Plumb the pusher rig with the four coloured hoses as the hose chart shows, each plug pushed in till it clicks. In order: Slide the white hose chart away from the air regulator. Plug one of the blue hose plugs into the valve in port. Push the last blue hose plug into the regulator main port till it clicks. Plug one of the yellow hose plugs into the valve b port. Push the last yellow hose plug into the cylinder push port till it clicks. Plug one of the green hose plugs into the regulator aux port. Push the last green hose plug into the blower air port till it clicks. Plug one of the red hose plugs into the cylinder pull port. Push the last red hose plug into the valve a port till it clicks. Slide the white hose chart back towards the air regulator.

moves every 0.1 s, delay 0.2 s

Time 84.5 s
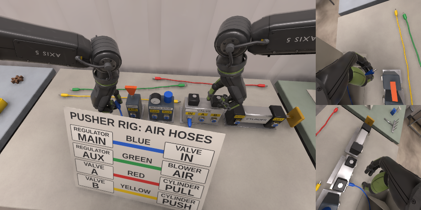C553 R554594330464592514587539468025t516526624i523567625m506567625r490540566l479539560e606522289 L472614332536591520587459527010t514464624i523440626m506440625r490457556l478458551e413528302

R537464502501514503500 L540526487495516502500
R536464502502514503500 L535528488496517503500
R535466502502513503500e514498477 L529529489497516504500e533528512
R529470502502511502500 L522526491498514504500e525527508
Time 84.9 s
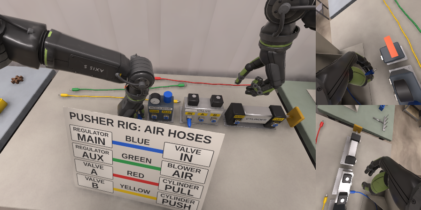C553 R569581332463590522577543453025t516526624i523567625m506567625r490540566l479539560e616522277 L487625327536593506593464510010t514464624i523440626m506440625r490457556l478458551e430536310

R523476502502509501500 L515522493499512503500
R515483501501506501500 L508515495500508502500
R509489500500504501500 L504509497501505501500e507513502
R504494499500502500500 L501504498
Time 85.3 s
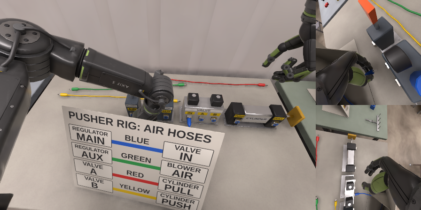C553 R580569333463588529569547444025t516526624i523567625m506567625r490540566l479539560e620522270 L495634324531595498595469494010t514464624i523440626m506440625r490457556l478458551e439545312

R500498499 L499501499
hold
hold
hold
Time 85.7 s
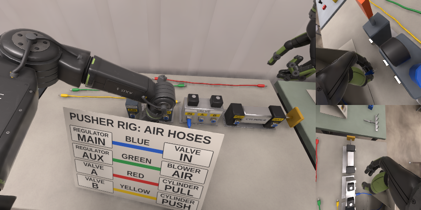C553 R582570333464588530568547443025t516526624i523567625m506567625r490540566l479539560e620522270 L495637324531595498595469492010t514464624i523440626m506440625r490457556l478458551e439548313

hold
R498498499
R497498499 L498499500
hold
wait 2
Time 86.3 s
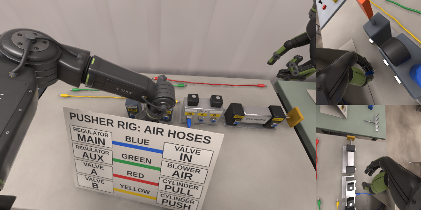C553 R581569334464588530568547443025t516526624i523567625m506567625r490540566l479539560e620522270 L495637324531595498595469492010t514464624i523440626m506440625r490457556l478458551e439548313

hold
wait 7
L499499502
L500499505
L501499509501500500500
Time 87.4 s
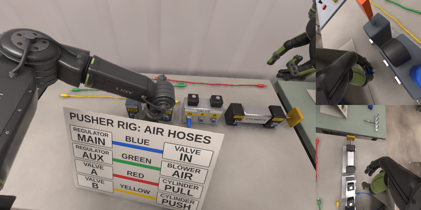C553 R581569333464588530568547443025t516526624i523567625m506567625r490540566l479539560e620522270 L495637325531595498595469492010t514464624i523440626m506440625r490457556l478458551e439548313

L501499512502500500500
L500499511
L500499507
hold
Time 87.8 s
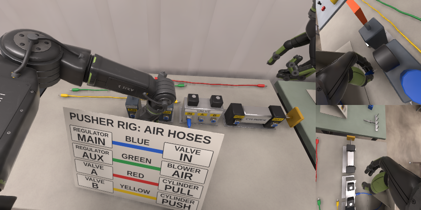C553 R581569333464588530568547443025t516526624i523567625m506567625r490540566l479539560e620522270 L495637330531595499595469491010t514464624i523440626m506440625r490457556l478458551e440549313

L499499500
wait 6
L499499500
L500499502
L500499503
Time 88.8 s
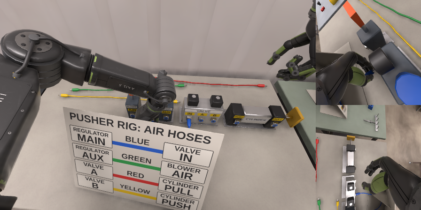C553 R581569333464588530568547443025t516526624i523567625m506567625r490540566l479539560e620522270 L495637331531595499595469491010t514464624i523440626m506440625r490457556l478458551e440549313

L500499504
L499499504
L499499503
hold
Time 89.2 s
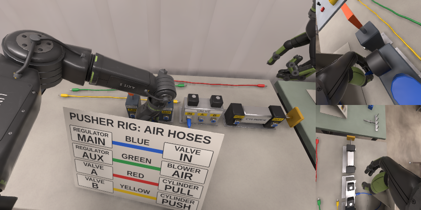C553 R581569333464588530568547443025t516526624i523567625m506567625r490540566l479539560e620522270 L496637333531595499595469491010t514464624i523440626m506440625r490457556l478458551e441549313

hold
hold
L501499503
L501498505
L501497505t505473488i499513494
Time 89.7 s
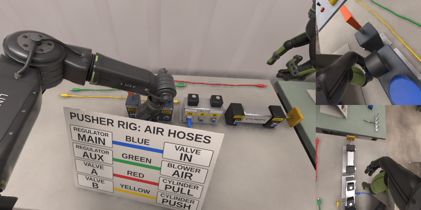C553 R581569334464588530568547443025t516526624i523567625m506567625r490540566l479539560e620522270 L496637333531595499595469491010t513464624i523440626m506440625r490457556l478458551e441549313

L501498506
L501499505
L500498504
L500497504
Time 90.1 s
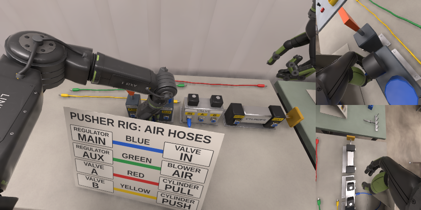C553 R581569334464588530568547443025t516526624i523567625m506567625r490540566l479539560e620522270 L496637335531595498595469492009t514464624i524440625m506440625r490457556l478458551e442550313

hold
hold
L500499501t502486495i499507498m500507497
L499499499t501500500i500501500m500501500
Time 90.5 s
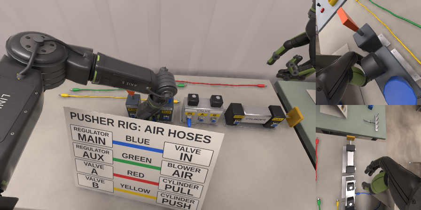C553 R581569334464588530568547443025t516526624i523567625m506567625r490540566l479539560e620522270 L496637335531595498595469492009t514464624i524440625m506440625r490457556l478458551e442550313

L499499498t500502500i500498500m500498500
L499499498t500504500i500496500m500496500
L499499494i500496500m500496500
R498498498 L498500490
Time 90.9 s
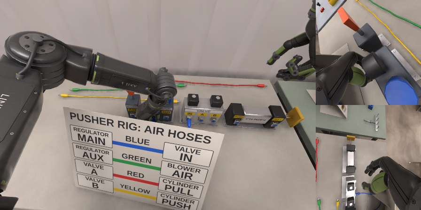C553 R581569334464588530568547443025t516526624i523567625m506567625r490540566l479539560e620522270 L496637334531595499595469491014t514467625i524438625m506438625r490457556l478458551e441549313

L498501489t500503500i500501500m500499500r500501502l500501501
L498501489i500501500m500501500r500501504l500501503
L498500493t501502500l501502506
L499499497r500501506
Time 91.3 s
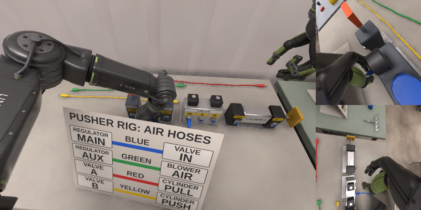C553 R581569333464588530568547443025t516526624i523567625m506567625r490540566l479539560e620522270 L496637331531595499595469491020t514470624i524435625m506435625r490458557l478459551e441549313

Ll500501502
Lt500495500i500505500m501505500r500501505l500500504
hold
Lt500495500i500505500m500505500
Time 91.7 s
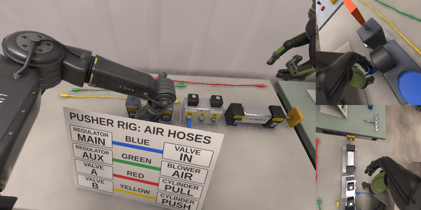C553 R581569334464588530568547443025t516526624i523567625m506567625r490540566l479539560e620522270 L496638330531595499595469491019t515470624i524437625m506437625r490460564l478461557e440549313

Lt500495500i500499500m500505500r500500501
Lt500495500i500499500m500505500
Lt500501500m500505500
Lt500501500m500506500
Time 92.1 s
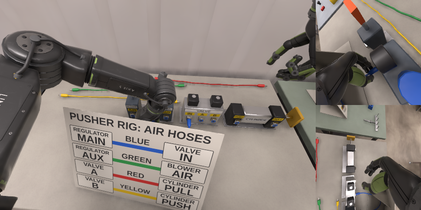C553 R581569334464588530568547443025t516526624i523567625m506567625r490540566l479539560e620522270 L496638330531595499595469491010t515465625i524438626m506443626r490460566l478461560e441549313

Lt501497499i499502499m500502499
Lt501487496i499506498m499504497r500500499l500500499
Lt502483495i499507498m499505496r500500497l501500497
L499499501t502483494i499507498m499507496
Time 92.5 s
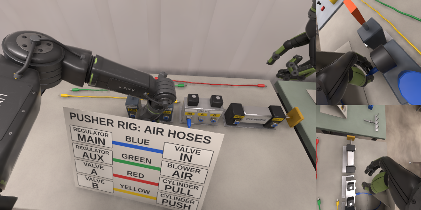C553 R581569334464588530568547443025t516526624i523567625m506567625r490540566l479539560e620522270 L496637330531595499595469491008t515465625i524439625m506445626r490460566l478461560e441549313

L500498504t502481493i499508497m500508496r500500497
L500498507t503479492i498510497m500509496r500500497l501500498
L500497510t504477491i498511497m500511495l500500498
L501497512t504474489i498512496m499512494r500500497l500500498
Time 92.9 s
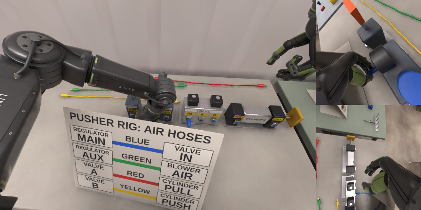C553 R581569334464588530568547443025t516526624i523567625m506567625r490540566l479539560e620522270 L496637330531595498595469491006t514463624i524440625m506445625r490460563l479461557e441550313

L501497514t505471488i498513495m499513493r500500497l500500498
L501496515l500499498
L501496515r500499497l500499498
L501497513t506472487i498514495m498514493l500499498
